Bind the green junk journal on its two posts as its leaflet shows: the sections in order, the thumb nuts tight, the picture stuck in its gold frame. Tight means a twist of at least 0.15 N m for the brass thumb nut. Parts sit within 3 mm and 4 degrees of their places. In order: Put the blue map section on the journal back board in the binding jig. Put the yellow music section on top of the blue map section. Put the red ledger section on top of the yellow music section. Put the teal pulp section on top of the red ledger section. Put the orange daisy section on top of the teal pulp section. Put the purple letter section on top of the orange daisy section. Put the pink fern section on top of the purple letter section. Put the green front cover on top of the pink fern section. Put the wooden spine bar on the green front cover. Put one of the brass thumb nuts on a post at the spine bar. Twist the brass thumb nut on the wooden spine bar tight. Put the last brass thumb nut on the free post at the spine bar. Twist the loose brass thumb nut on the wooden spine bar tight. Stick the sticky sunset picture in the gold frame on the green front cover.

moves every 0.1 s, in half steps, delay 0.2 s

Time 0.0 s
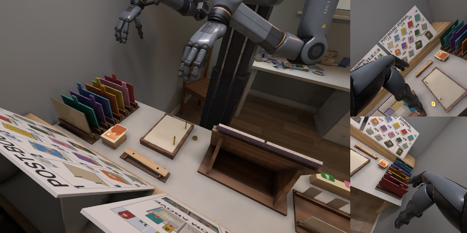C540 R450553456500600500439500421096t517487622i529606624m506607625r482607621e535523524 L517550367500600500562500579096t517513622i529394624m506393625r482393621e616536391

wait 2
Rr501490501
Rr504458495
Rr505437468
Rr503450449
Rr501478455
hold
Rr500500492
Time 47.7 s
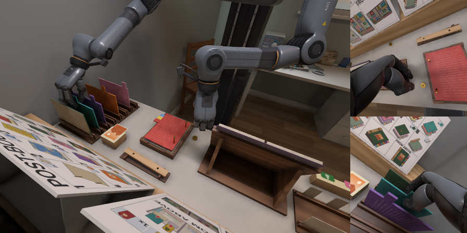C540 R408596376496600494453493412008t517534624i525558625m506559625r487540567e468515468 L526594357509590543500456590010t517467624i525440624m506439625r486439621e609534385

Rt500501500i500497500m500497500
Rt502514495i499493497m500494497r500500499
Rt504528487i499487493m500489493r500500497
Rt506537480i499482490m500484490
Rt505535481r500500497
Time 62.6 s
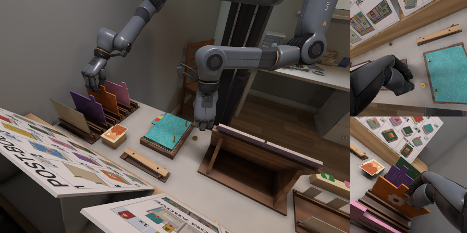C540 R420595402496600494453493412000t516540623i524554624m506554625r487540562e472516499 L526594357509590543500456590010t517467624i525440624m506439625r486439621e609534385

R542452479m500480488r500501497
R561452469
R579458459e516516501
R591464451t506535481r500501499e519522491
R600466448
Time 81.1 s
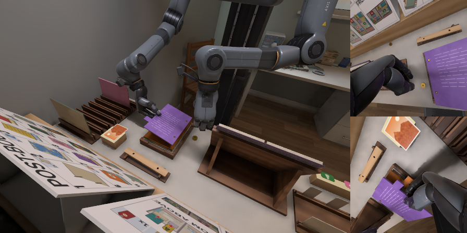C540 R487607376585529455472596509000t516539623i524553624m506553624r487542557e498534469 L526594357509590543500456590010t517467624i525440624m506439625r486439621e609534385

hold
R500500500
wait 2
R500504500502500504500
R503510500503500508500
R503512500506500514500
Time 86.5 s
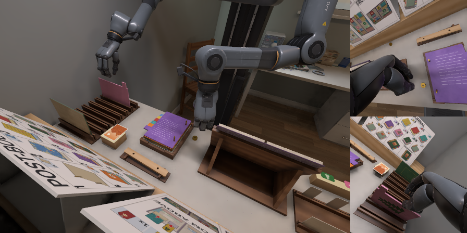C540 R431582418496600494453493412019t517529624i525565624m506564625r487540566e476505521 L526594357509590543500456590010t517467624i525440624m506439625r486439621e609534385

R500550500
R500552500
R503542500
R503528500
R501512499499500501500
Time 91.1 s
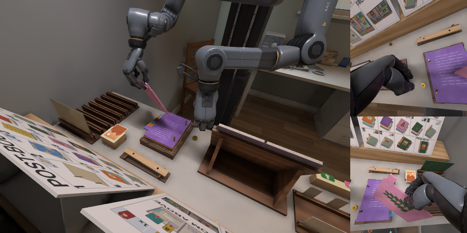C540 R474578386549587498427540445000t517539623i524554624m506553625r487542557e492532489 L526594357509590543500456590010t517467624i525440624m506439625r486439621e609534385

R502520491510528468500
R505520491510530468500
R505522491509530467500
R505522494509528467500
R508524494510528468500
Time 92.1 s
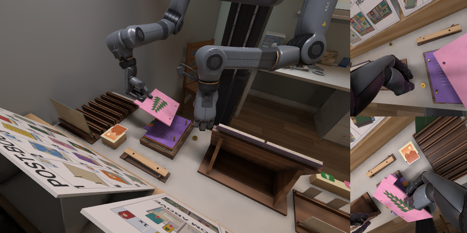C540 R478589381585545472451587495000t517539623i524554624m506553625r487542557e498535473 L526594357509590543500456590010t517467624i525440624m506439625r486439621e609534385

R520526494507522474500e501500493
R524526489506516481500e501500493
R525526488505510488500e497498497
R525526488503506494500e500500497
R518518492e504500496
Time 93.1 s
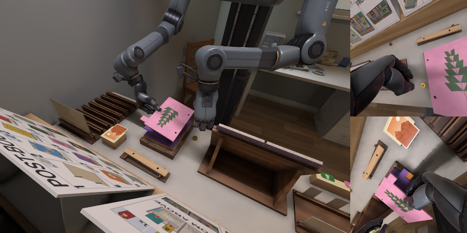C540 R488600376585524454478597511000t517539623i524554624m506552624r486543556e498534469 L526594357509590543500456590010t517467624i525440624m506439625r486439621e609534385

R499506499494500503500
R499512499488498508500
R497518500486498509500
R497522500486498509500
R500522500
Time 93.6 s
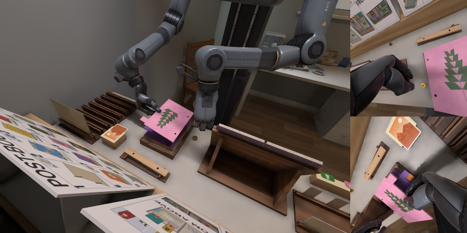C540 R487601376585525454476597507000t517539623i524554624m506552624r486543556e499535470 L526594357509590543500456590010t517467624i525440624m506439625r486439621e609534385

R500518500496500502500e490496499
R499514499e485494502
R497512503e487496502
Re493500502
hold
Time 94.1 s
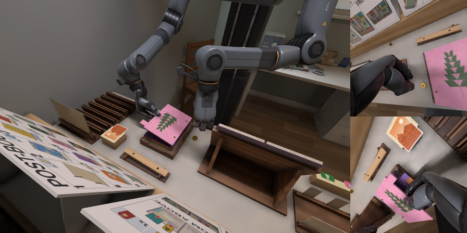C540 R487607375585525453472596500000t518539623i524554624m506552624r486543556e498534471 L526594357509590543500456590010t517467624i525440624m506439625r486439621e609534385

hold
hold
R500504500503500503500
R500508500506500508500
R501512499508500515500t505534481
R500512500509500519500
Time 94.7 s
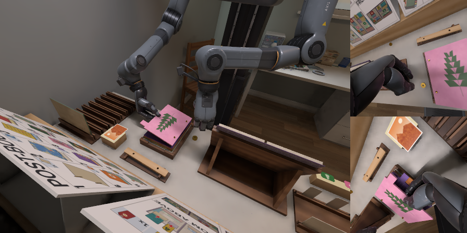C540 R487608376584526453471596501000t518539623i524554624m506552624r486543556e497534471 L526594357509590543500456590010t517467624i525440624m506439625r486439621e609534385

R500508500509500517500
R500506500506500511500
R500502500503500506500
hold
Rt505533483
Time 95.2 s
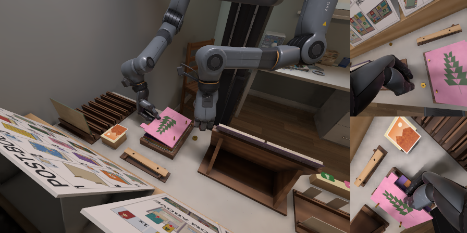C540 R487611375580541456458590507000t517540623i524554624m506552625r486543556e498535471 L526594357509590543500456590010t517467624i525440624m506439625r486439621e609534385

hold
Rt503526488i499486494m500485491
Rt501509497i500495498m500495497
R500500503t500499500i500501500m500501500
Rt500499500i500501500m500501500
R500500500t500498500i500501500m500501500
Ri500502499m500501499
Rt500495499i500505499m500507499r500499502
Rt500491500i501508500m500511499r500499505
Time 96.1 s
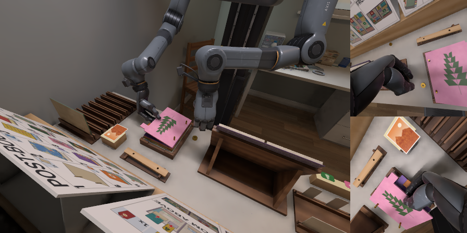C540 R487611376580541456457590508002t517537623i524557625m506555625r486543556e498535472 L526594357509590543500456590010t517467624i525440624m506439625r486439621e609534385

Rt500493500i501506500m500511499r500499505
Rt499497501m500510501r500499505
Ri500500501m500509501r500499505
R493504505i500499501m500508502r500499505
R488504508i500499500
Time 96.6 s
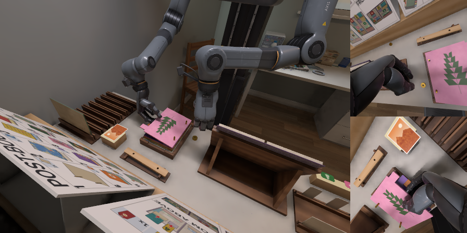C540 R487610375579541456457590508017t517529623i525564624m506562623r487542561e498535471 L526594357509590543500456590010t517467624i525440624m506439625r486439621e609534385

R481500512500498500500
R474492514499496504500m500507503
R469470515498490511500
R468450514495482517500m500500501
R465438508494476524500m500495499
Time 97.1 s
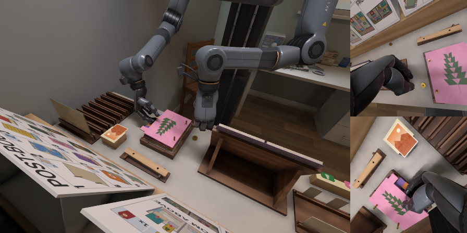C540 R483609377579543457456589507020t517530624i525564625m506568625r487541566e496534473 L526594357509590543500456590010t517467624i525440624m506439625r486439621e609534385

R459436500494470530500m500494499
R450448492493466534500
R441462487491464536500
R439472484491464536500
R439476484491464536500
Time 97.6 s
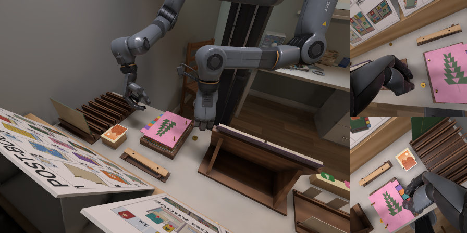C540 R472595379575560473435575489018t516530624i525564625m506564625r487541566e489532478 L526594357509590543500456590010t517467624i525440624m506439625r486439621e609534385

R439480484491464536500
R437480485491464536500
R440480485491464536500
R439480487492466539500
R432482486490466537500
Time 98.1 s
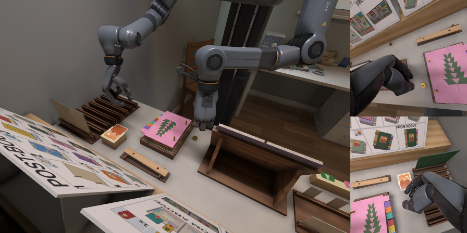C540 R454589375557582490423549459018t516530624i525564625m506564625r487541566e479526475 L526594357509590543500456590010t517467624i525440624m506439625r486439621e609534385

R426484483491464536500
R416488482491464536500
R407492482491466536500e468470481
R402498483491468536500e472468474
R400500484490468534500
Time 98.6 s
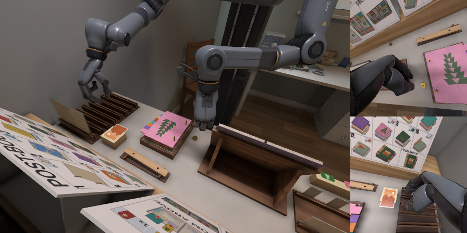C540 R434585371527596498430518431018t516530624i525564625m506564625r487541566e472520472 L526594357509590543500456590010t517467624i525440624m506439625r486439621e609534385

R410502488493472529500
R426504494495480523500
R450504498495486514500
R470502500498492509500
R486500501499498504500
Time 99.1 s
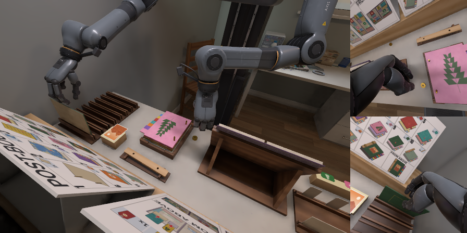C540 R410585368502600496449498414018t516530624i525564625m506564625r487541566e466511463 L526594357509590543500456590010t517467624i525440624m506439625r486439621e609534385

R496500502
hold
hold
R500512497
R500524497501500499500
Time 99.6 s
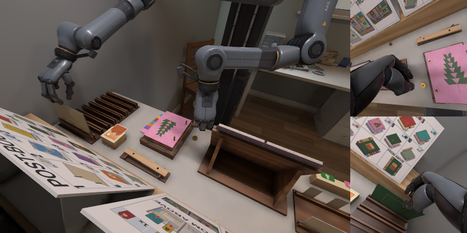C540 R404586368497600494453493412018t516530624i525564625m506564625r487541566e465510460 L526594357509590543500456590010t517467624i525440624m506439625r486439621e609534385

R500532497
R501534499503500500500
R501528499
R500520500
R500508500
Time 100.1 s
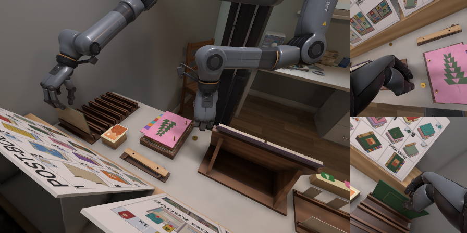C540 R404592367497600495453494412018t516530624i525564625m506564625r487541566e468510454 L526594357509590543500456590010t517467624i525440624m506439625r486439621e609534385

hold
hold
Rt500505500i500495500m500495500
hold
Rt500505500i500495500m500494500
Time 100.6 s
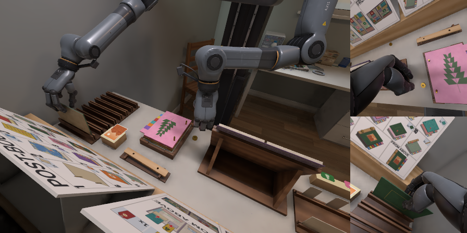C540 R404595367497600496453495412018t516530624i525564625m506564625r487541566e469510451 L526594357509590543500456590010t517467624i525440624m506439625r486439621e609534385

Rt500505500i500495500m500494500
Rt500505500i500495500m500494500
Rt500505500i500495500m500494500
Rt500502500i500496500m500499500
Rt502514495i500494498m500493496r500500499
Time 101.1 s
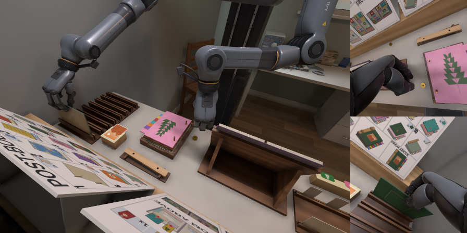C540 R404595367497600496453495412001t516537624i524556625m506555625r487541566e469510451 L526594357509590543500456590010t517467624i525440624m506439625r486439621e609534385

Rt504528487i499488494m500487492r500500497
Rt506537480i499483491m500482489
R500500500t506535480r500500497
Rt506535481i498481491m500481489r500500497
hold
Rr500500497
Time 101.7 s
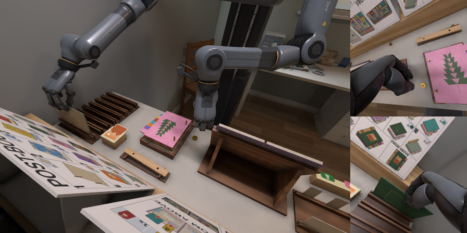C540 R403595367497600496453495412000t516541623i524554624m506554625r487541563e469510451 L526594357509590543500456590010t517467624i525440624m506439625r486439621e609534385

hold
R500494500r500501497
R501486501
R507474498
R514462494r500501498
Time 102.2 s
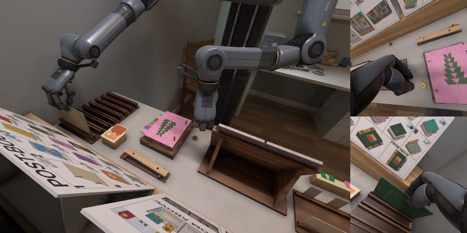C540 R404594367497600496453495412000t516541623i524554624m506554625r487541558e469510452 L526594357509590543500456590010t517467624i525440624m506439625r486439621e609534385

R531454485
R549450474
R569454463
R587460453
R596464447
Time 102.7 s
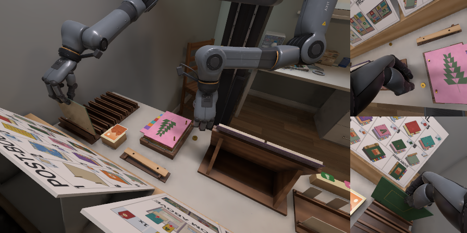C540 R412583363497600495453495412000t516541623i524554624m506553625r486542556e467512461 L526594357509590543500456590010t517467624i525440624m506439625r486439621e609534385

R597464445e515512489
R593466450500502497500
R585474458501504493500
R571484473504510487500
R555490488506516481500
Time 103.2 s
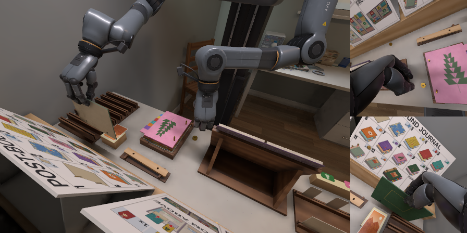C540 R437574349498600496452495413000t516541623i524554624m506553625r486542556e471516460 L526594357509590543500456590010t517467624i525440624m506439625r486439621e609534385

R538498500506522476500
R524506509509526470500
R518512516510528468500
R518514519510528468500
R518516522510528466500
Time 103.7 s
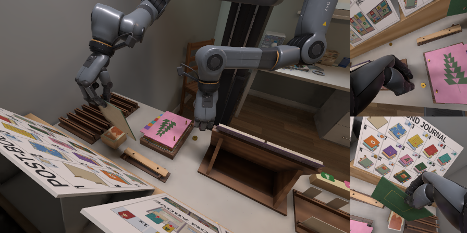C540 R449573348520598500437513424000t516541623i524554624m506553625r486542556e475518456 L526594357509590543500456590010t517467624i525440624m506439625r486439621e609534385

R519518523510530466500
R521520525511530467500
R519520526510528468500
R519518526510528468500
R521518527511528467500
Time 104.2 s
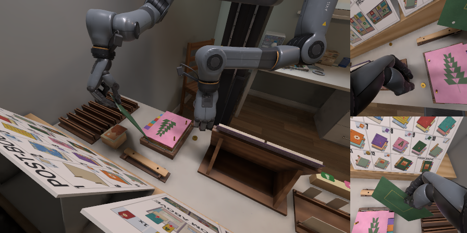C540 R456578355549587499427541445000t516541623i524554624m506553625r486542556e479521455 L526594357509590543500456590010t517467624i525440624m506439625r486439621e609534385

R522520529510530466500
R525522532509530467500
R527524533510528468500
R527522533510528468500e511512518
R528524534510528466500e512514522
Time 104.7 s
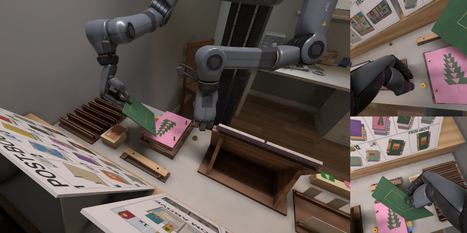C540 R463583362572569489432567470000t516541623i524554624m506553625r486542556e483524458 L526594357509590543500456590010t517467624i525440624m506439625r486439621e609534385

R530524536510528466500
R533524536510530468500
R535524535510530468500
R538526535509528467500
R540524534509526467500
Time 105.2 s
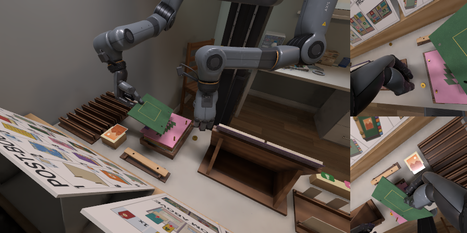C540 R472589371584546472451587494000t516541623i524554624m506553625r486542556e488529464 L526594357509590543500456590010t517467624i525440624m506439625r486439621e609534385

R541526530510524471500
R540528518508520477500
R538528506504514484500
R531528499502508491500e511504502
R525522493501502496500e499500501
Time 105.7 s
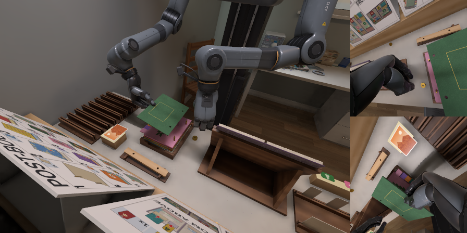C540 R482595377586526456475596510000t516541623i524554624m506553625r486542556e496534470 L526594357509590543500456590010t517467624i525440624m506439625r486439621e609534385

R515516495e493498502
R508508497e494498503
Re496498502
Rt507534481m500481488
hold
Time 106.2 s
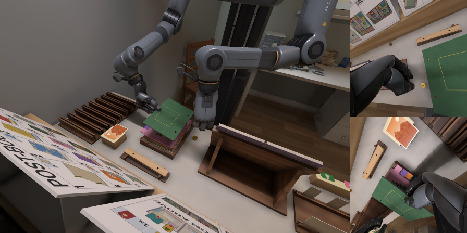C540 R487600376586524454478597511000t516541623i524554624m506553625r486542556e497534471 L526594357509590543500456590010t517467624i525440624m506439625r486439621e609534385

hold
R499506499500500503500
R499514499497500506500
R500520497497500506500
R499522499497500506500
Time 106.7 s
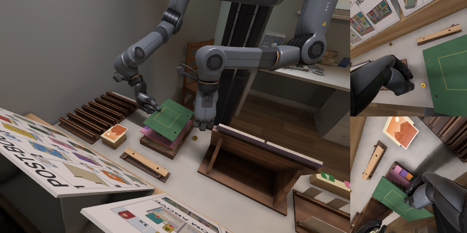C540 R487601376585525454477597511000t516541623i524554624m506553625r486542556e497534471 L526594357509590543500456590010t517467624i525440624m506439625r486439621e609534385

R499520499
R500516500
R500512500
R500508500
R500504500
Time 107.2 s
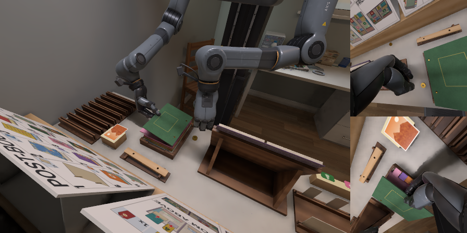C540 R487606376584527454474596509000t516541623i524554624m506553625r486542556e497534469 L526594357509590543500456590010t517467624i525440624m506439625r486439621e609534385

hold
hold
R501502501502500504500
R503506500505500510500
R503510500508500515500
R500512500511500518500
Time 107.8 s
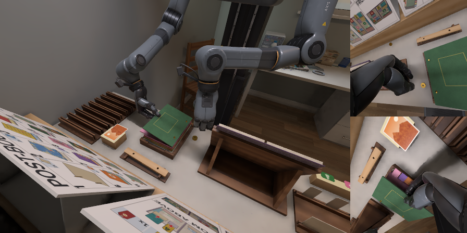C540 R487607376584529454473596510000t516541623i524554624m506553625r486542556e497534469 L526594357509590543500456590010t517467624i525440624m506439625r486439621e609534385

R500508500509500517500
R500504500506500511500
R500502500503500506500
hold
hold
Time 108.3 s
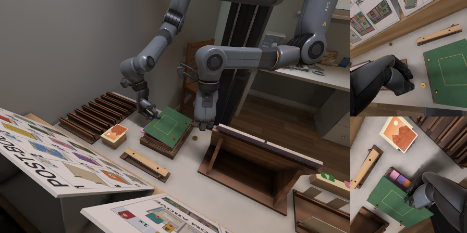C540 R487610376579543457460590516000t516541623i524554625m506553625r486542556e498535469 L526594357509590543500456590010t517467624i525440624m506439625r486439621e609534385

Rt503518493i499489496m500490495
R499500501t500499500i500499500m500499500
Ri500501500m500501500
Rt500499499i500501499m500501499
Rt500499499i500502499m500502499
Rt500498500i500502500m500502500
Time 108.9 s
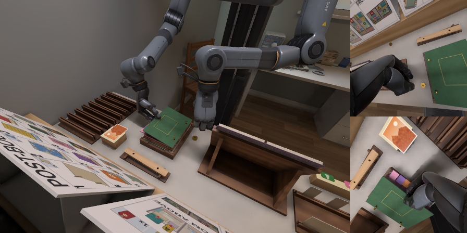C540 R487610376579544457459590516001t516539623i524556625m506555626r486542556e499535470 L526594357509590543500456590010t517467624i525440624m506439625r486439621e609534385

Rt500491501i501508500m500509500r500499504
Rr500498506
Ri500505500m500508500r500498508
Ri500501500m500506500
Rm500506501r500500504
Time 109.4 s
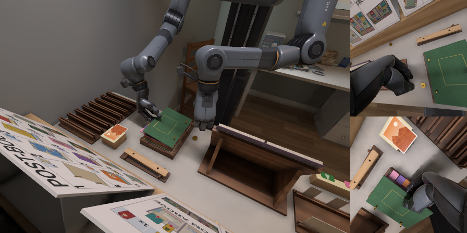C540 R487610376579544457459590516015t516531624i525564625m506561624r487541561e498535469 L526594357509590543500456590010t517467624i525440624m506439625r486439621e609534385

Rm500506501
R499502501
R494502503m500506502r500500501
R488500508
R481494512500498503500m500504502
R475478512499494507500m500502502
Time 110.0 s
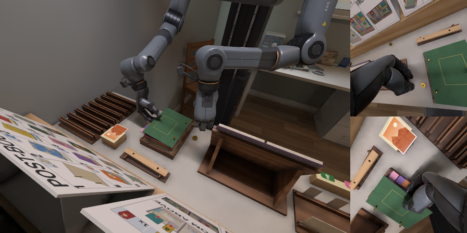C540 R486610376579544457459590517019t516529624i525564625m506565623r487540566e498535470 L526594357509590543500456590010t517467624i525440624m506439625r486439621e609534385

R472460512498486511500m500498500
R475448507495478517500m500496499
R479444497494472524500m500496499
R482452484493468529500
R485468472493464531500
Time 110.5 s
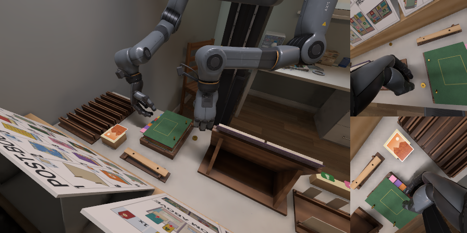C540 R479602379579550464450586510020t516529624i525564625m506566625r487540567e495534474 L526594357509590543500456590010t517467624i525440624m506439625r486439621e609534385

R487482464491462533500
R490492461491462533500
R491496459493462534500
R490496458490464534500
R490496461490464534500
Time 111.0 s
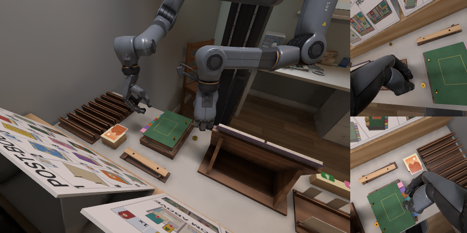C540 R475595373569571485428567484019t516529624i525564625m506564625r487540567e489531470 L526594357509590543500456590010t517467624i525440624m506439625r486439621e609534385

R491496462491462533500
R490500461491462533500e482486478
R489504459490464534500e485486478
R486512457490464534500
R487522450491464533500
